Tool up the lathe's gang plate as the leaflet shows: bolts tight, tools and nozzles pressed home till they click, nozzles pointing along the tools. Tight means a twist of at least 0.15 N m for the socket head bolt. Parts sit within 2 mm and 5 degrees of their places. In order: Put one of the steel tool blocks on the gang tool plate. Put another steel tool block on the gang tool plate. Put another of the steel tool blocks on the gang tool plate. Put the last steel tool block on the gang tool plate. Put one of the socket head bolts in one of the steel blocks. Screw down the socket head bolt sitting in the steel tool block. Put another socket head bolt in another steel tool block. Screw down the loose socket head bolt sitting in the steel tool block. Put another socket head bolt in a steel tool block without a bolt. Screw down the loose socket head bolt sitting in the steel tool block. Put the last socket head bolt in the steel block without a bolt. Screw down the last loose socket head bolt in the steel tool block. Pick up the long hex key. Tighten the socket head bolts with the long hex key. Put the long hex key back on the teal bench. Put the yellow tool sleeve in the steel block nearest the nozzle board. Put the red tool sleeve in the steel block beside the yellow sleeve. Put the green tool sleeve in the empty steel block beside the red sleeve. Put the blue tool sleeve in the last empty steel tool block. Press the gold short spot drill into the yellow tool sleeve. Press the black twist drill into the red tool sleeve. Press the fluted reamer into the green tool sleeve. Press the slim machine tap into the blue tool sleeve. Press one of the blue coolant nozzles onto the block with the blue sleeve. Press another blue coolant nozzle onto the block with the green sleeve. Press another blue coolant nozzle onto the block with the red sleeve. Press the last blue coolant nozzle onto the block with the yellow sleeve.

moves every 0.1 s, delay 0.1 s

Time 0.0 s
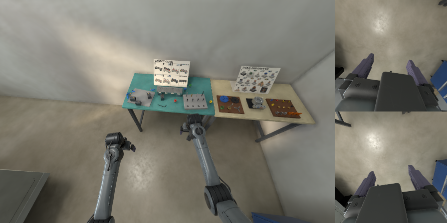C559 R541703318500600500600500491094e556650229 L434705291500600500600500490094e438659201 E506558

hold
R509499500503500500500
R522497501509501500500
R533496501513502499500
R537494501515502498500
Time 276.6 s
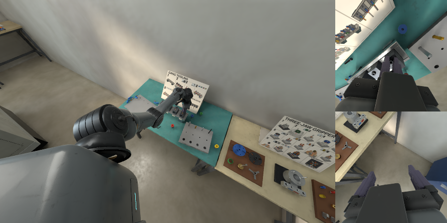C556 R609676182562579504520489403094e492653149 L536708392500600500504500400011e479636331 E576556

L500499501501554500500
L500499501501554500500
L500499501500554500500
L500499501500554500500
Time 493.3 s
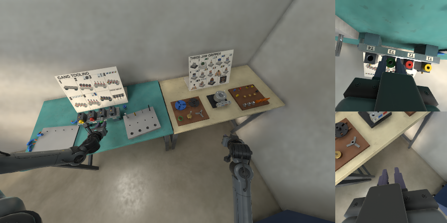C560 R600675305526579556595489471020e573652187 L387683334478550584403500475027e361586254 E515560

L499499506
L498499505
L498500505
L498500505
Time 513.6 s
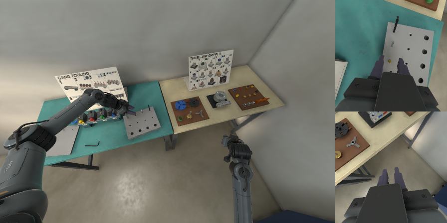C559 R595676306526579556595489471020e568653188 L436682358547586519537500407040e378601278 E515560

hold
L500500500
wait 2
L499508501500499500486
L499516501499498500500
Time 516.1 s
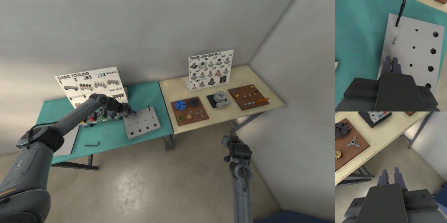C559 R595676306526579556595489471020e568653188 L436692358546587519538500408008e382605279 E515560

L487483473514512511500
L483492464518516514500
L481499463520517515500
L477501465520517516500
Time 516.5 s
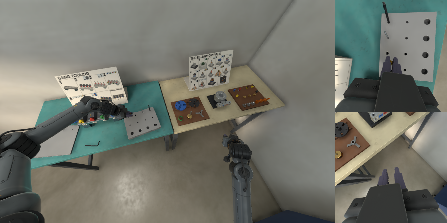C559 R595676306526579556595489471020e568653188 L431684348537588529522523405008e368597268 E515560

L474501469519517517500
L473501477515515516500
L475501484512512514500
L475501487511510513500
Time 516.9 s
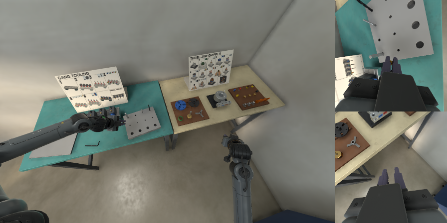C559 R595676306526579556595489471020e568653188 L420684334524586546489549414008e357587255 E515560

L471501486512511515500
L465501484513513519500
L461501482513514521500
L465500485511512520500
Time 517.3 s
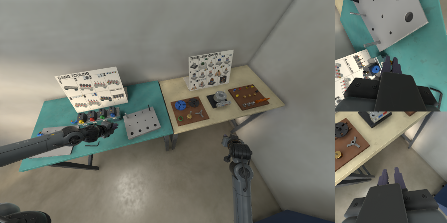C559 R595676306526579556595489471020e568653188 L406684328513580558461558428008e353579249 E515560

L471500488509510517500
L473500490508509516500
L469500490508508518500
L460500491508509521500
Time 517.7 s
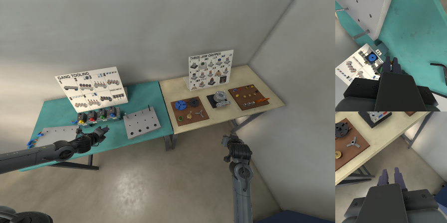C559 R595676306526579556595489471020e568653188 L392684322502573568435552445008e351573245 E515560

L451500492508510524500
L447500495508510525500
L447500499507509525500
L448500501506508524500
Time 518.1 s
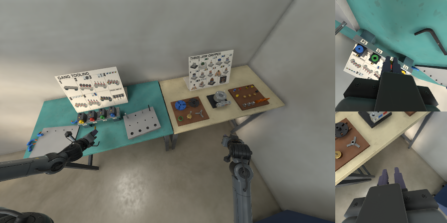C559 R595676306526579556595489471020e568653188 L372684319488563577413531462008e351573244 E515560

L451499502505507522500
L465500505504504516500
L481500508502502508500
L492500507501501503500
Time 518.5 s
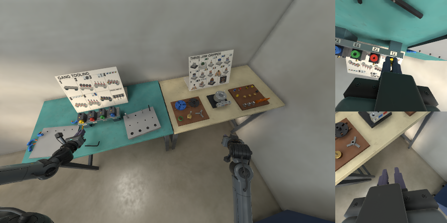C559 R595676306526579556595489471020e568653188 L351684320478552583404503473008e351577244 E515560

L496499504
L498500502500500501500
L499500501
hold
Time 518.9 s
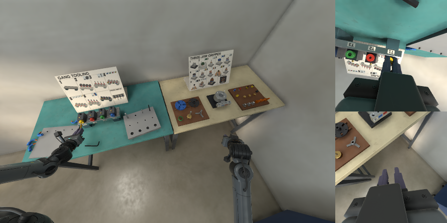C559 R595676306526579556595489471020e568653188 L349684322478550584403500474008e351577244 E515560

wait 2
L500500501
L499500504
L499499505
L499499505
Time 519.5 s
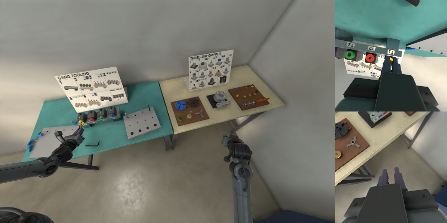C559 R595676306526579556595489471020e568653188 L348684323477550584403500474008e351578244 E515560

L499500505501500500500
L499500506
L498500506
L498499506
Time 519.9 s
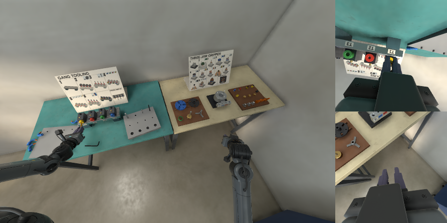C559 R595676306526579556595489471020e568653188 L348684325478549584403501474008e351578244 E515560

L499499505
L499500505
L499500506
L498500506
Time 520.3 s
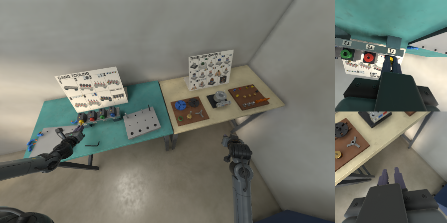C559 R595676306526579556595489471020e568653188 L347684327478549584403500474008e351579244 E515560

L498500505
L499500505
L499500505
L499500505
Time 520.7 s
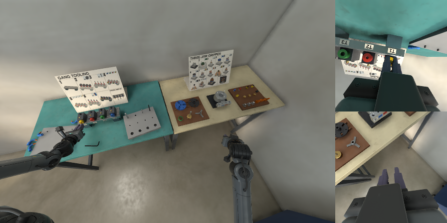C559 R595676306526579556595489471020e568653188 L347684330478549584403500474008e351579245 E515560

L499500505
L499500506
L498500506
L499500505
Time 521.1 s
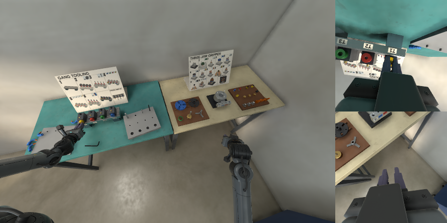C559 R595676306526579556595489471020e568653188 L346684332477549584403500474008e351580245 E515560

L500500500
hold
hold
hold
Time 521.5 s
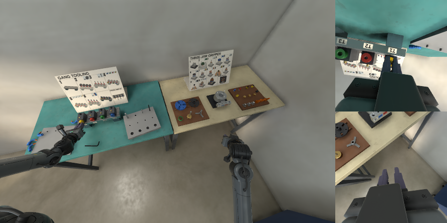C559 R595676306526579556595489471020e568653188 L346684332477549584403500474008e351580245 E515560

hold
hold
L500500501500501500520
hold
hold
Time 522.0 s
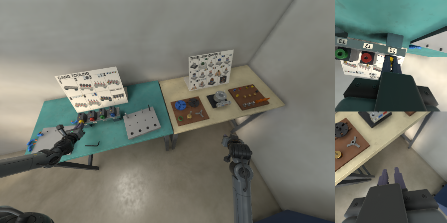C559 R595676306526579556595489471020e568653188 L346684332478549584403500475008e351580245 E515560

hold
hold
hold
L501495497
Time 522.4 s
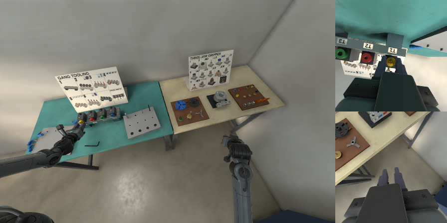C559 R595676306526579556595489471020e568653188 L346684332478549584403500475028e351580245 E515560

L502484493
L509478492499498497509
L524479493497496489500
L539485497496495482500
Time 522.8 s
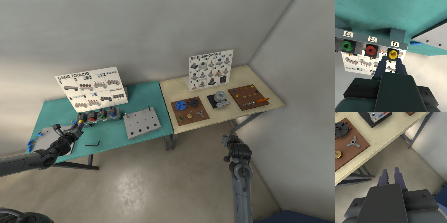C559 R595676306526579556595489471020e568653188 L350677329479551583404504473028e351573244 E515560

L547495501495493477500
L551502505494492475500
L552503507493492475500
L552503509492491475500
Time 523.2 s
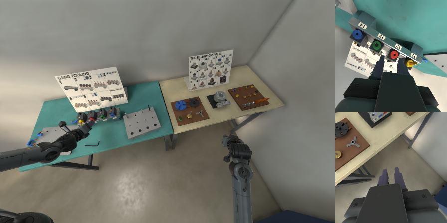C559 R595676306526579556595489471020e568653188 L371675330490563577415534461037e350567243 E515560

L550503512491490476500
L550502514490489477500
L550502515489489477500
L549502516489488478500
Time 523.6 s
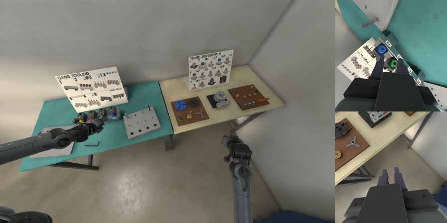C559 R595676306526579556595489471020e568653188 L393676336504574567439555443037e351572246 E515560

L548502517488487479500
L548503517487487480500
L548502517487487481500
L548502517486487481500
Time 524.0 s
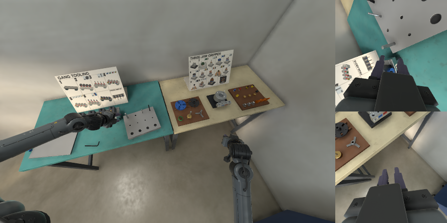C559 R595676306526579556595489471020e568653188 L415677343517582554471557423037e356585254 E515560

L548502518485487482500e526529530
L547502520485486484500
L546501523485486485500
L544502524484486486500
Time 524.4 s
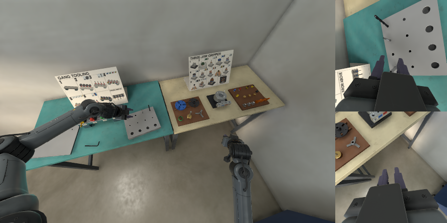C559 R595676306526579556595489471020e568653188 L436678352530586540502542409037e367598266 E515560

L543501525483487487500
L542500527483487487500
L542500528484487488500
L535503522487489491500
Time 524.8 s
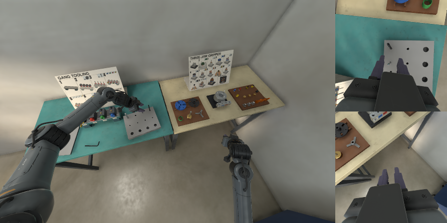C559 R595676306526579556595489471020e568653188 L455679364542587525528514405037e386607281 E515560

L521508512492493495500
L507510505496497498500
L502507502
L501503502
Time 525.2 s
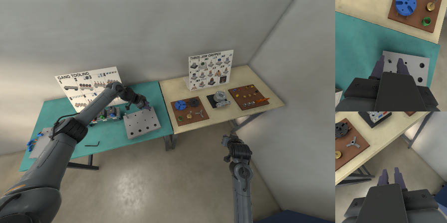C559 R595676306526579556595489471020e568653188 L463682369546587519537501407037e401608290 E515560

L501502501500500499500
hold
hold
hold
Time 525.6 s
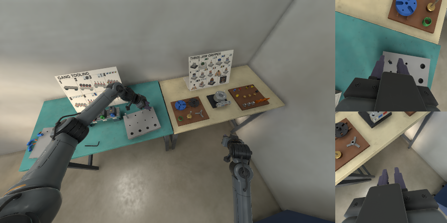C559 R595676306526579556595489471020e568653188 L464682369547586519537500407037e402608290 E515560

L499508501500499501486
L498516501500498501500
L499518500
L500517500
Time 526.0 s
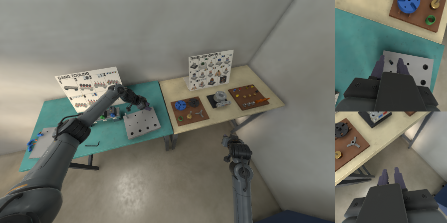C559 R595676306526579556595489471020e568653188 L463687369546587520538501408037e403609290 E515560

L500515500
L500513500
L500509500
L500504500
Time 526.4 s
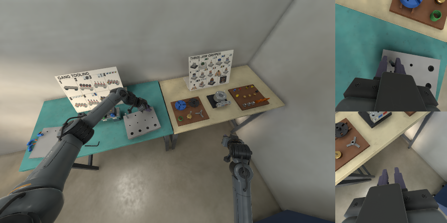C559 R595676306526579556595489471020e568653188 L463693369546587520538501408023e406611289 E515560

hold
hold
L500500500500500500476
hold
hold
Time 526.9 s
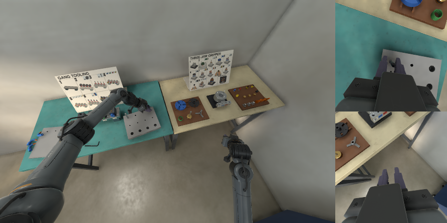C559 R595676306526579556595489471020e568653188 L463694369546587520538501408023e406612289 E515560

hold
hold
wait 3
L500486500
L499474498501501501500
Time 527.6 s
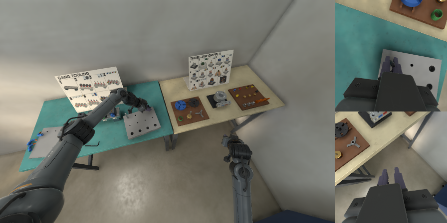C559 R595676306526579556595489471020e568653188 L463694369546587520538501408010e406612289 E515560

L491477486506506505500
L484484473512510509500e457505474
L478492463517514513500
L475498459520517515500
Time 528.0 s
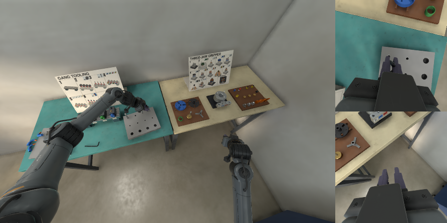C559 R595676306526579556595489471020e568653188 L460684363541588525530513406010e393611283 E515560

L471501460521518516500
L467502463520518518500
L468501471516516516500
L473501480512512513500
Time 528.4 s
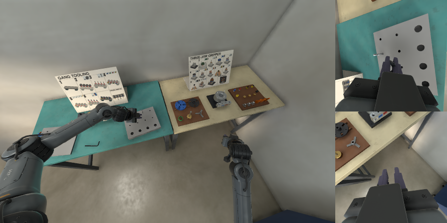C559 R595676306526579556595489471020e568653188 L447684346527586543497546411010e372607268 E515560

L473501484511510513500
L470500485511511514500
L462501482512512518500
L455501479514514522500
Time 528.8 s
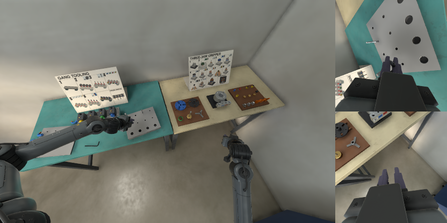C559 R595676306526579556595489471020e568653188 L434684338518582554471557423010e362598259 E515560

L459501481512513521500
L468500485509510517500
L471500489508508516500
L468500489508508517500
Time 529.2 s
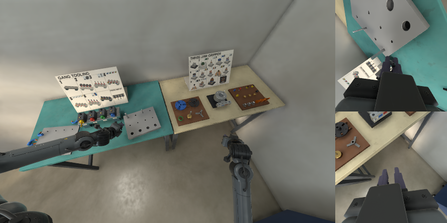C559 R595676306526579556595489471020e568653188 L416685329505575566441555442010e355588251 E515560

L460500489508510519500
L451500490508511523500
L446499493508510525500
L445499497507508524500
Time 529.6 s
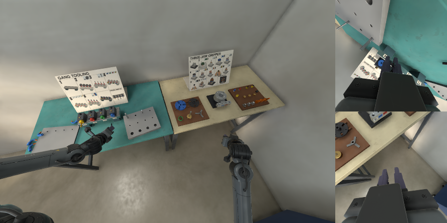C559 R595676306526579556595489471020e568653188 L398685324494567574419540458010e353583247 E515560

L445500499507508524500
L446500500506508524500
L458499503504505518500
L474499508503503510500
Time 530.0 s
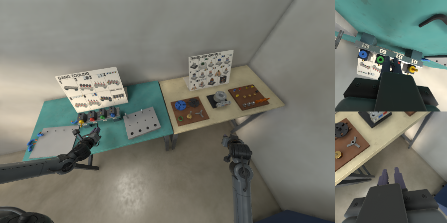C559 R595676306526579556595489471020e568653188 L374685323482554582404510472010e352582245 E515560

L487500508502501505500
L495500505
L498500502500500501500
hold
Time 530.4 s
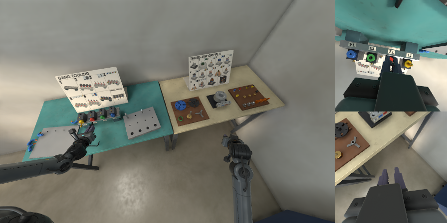C559 R595676306526579556595489471020e568653188 L366684326478550584403501475010e352583245 E515560

hold
L500500500
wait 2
L500500501
L499500503
L499499505
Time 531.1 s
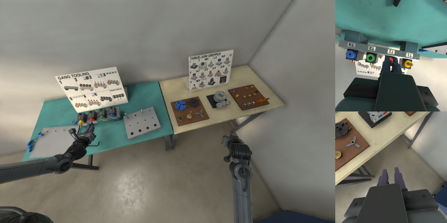C559 R595676306526579556595489471020e568653188 L366684327478550584403500475010e352583245 E515560

L499499506
L499499506
L499499505
L499500505
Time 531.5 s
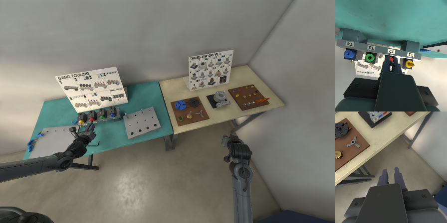C559 R595676306526579556595489471020e568653188 L365684329478550584403500475010e352583245 E515560

L498500506
L498500506
L498500505
L499500505
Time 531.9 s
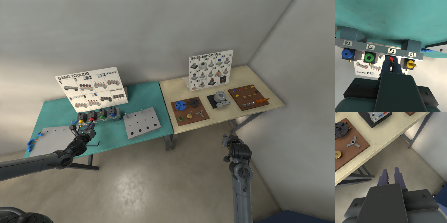C559 R595676306526579556595489471020e568653188 L365684331478550584403500475010e352583246 E515560

L499500505
L499500505
L499499506
L498499506
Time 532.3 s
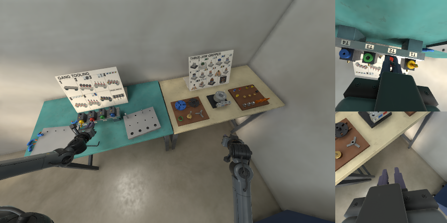C559 R595676306526579556595489471020e568653188 L364684334478550584403500475010e352584246 E515560

L498500505
L499500505
L499500505
L499500506
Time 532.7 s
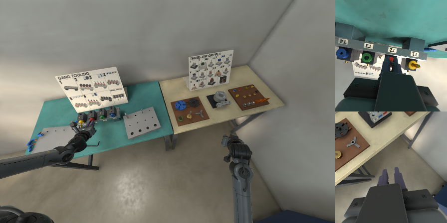C559 R595676306526579556595489471020e568653188 L364684336478550584403500475010e352584246 E515560

L498500505
L500499501
hold
hold
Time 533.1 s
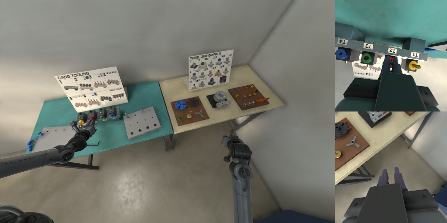C559 R595676306526579556595489471020e568653188 L364684337478550584403500475010e353584246 E515560

hold
hold
hold
L499500501500500500516
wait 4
